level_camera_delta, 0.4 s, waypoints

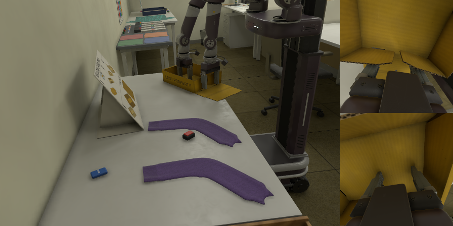R 47 541 1530, 0 100 0, -60 0 80, 79. L 175 526 1358, 0 100 1, 80 0 61, 81. Base. Camera 556, -4 45 89, 100 8 0

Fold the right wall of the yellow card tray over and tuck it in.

R501512500500499500501 L538489452501481500472 B500500500
